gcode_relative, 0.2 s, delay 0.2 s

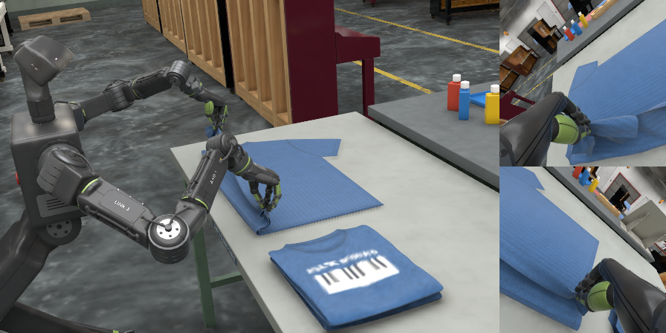R 538 -239 866, 1 0 -100, 100 -2 0, 0, tips 12 39 125, 21 51 126, 2 52 126, -13 47 121, -27 49 109. L 550 226 951, -1 -1 -100, -100 -8 1, 0, tips 16 -38 125, 21 -52 126, 5 -51 125, -12 -47 122, -27 -49 110. Base. Camera 66 -1673 1611, 27 88 -39, 94 -33 -9

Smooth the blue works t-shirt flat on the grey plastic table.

T1 G91 G1 X2.6 Y0.0 Z-4.3 A0.0 B0.1 C0.2 S0.5
T2 G91 G1 X17.0 Y0.0 Z-11.7 A0.0 B0.3 C-4.0 S0.0
